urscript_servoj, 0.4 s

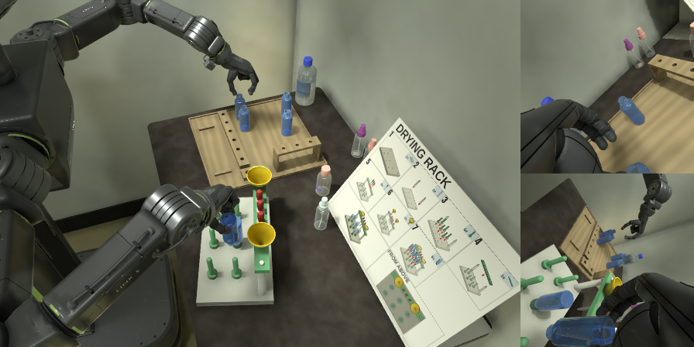R joints 112 93 -103 127 106 -54 -52, 427 -298 223, 42 -7 -90, 26 96 4, 28, tips 12 17 105, 21 57 106, 5 58 105, -9 35 50, -18 34 46. L joints 87 53 -88 109 59 -67 61, 561 180 157, -1 -8 -100, -100 4 0, 32, tips 12 -17 104, 20 -61 106, 5 -62 106, -8 -34 55, -18 -33 50. Torso joints 638. Base. Camera 383 -762 875, 15 65 -75, 97 -24 -1
servoj([1.9629, 1.6308, -1.7912, 2.2191, 1.8456, -0.9395, -0.9001]) # right
rq_move(167) # right
set_thumb([0.012, 0.017, 0.105]) # right
set_index([0.021, 0.057, 0.106]) # right
set_middle([0.005, 0.058, 0.105]) # right
set_ring([-0.009, 0.035, 0.050]) # right
set_little([-0.018, 0.034, 0.046]) # right
servoj([1.5172, 0.9229, -1.5283, 1.9083, 1.0300, -1.1649, 1.0698]) # left
rq_move(153) # left
set_thumb([0.012, -0.017, 0.104]) # left
set_index([0.020, -0.061, 0.106]) # left
set_middle([0.005, -0.062, 0.106]) # left
set_ring([-0.008, -0.034, 0.055]) # left
set_little([-0.018, -0.033, 0.050]) # left
set_torso([0.638])
set_base([0.000, 0.000, 0.0000])

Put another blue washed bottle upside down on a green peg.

servoj([1.9096, 1.6552, -1.8275, 2.2157, 1.7991, -0.8897, -1.0071]) # right
rq_move(213) # right
set_thumb([0.012, 0.023, 0.104]) # right
set_index([0.020, 0.053, 0.105]) # right
set_middle([0.005, 0.055, 0.104]) # right
set_ring([-0.009, 0.035, 0.051]) # right
set_little([-0.017, 0.033, 0.046]) # right
servoj([1.4921, 0.8929, -1.5698, 1.9063, 0.9405, -1.1866, 1.0906]) # left
set_middle([0.005, -0.061, 0.106]) # left
set_ring([-0.009, -0.034, 0.055]) # left
set_little([-0.018, -0.034, 0.049]) # left
set_base([0.000, 0.000, -0.0001])
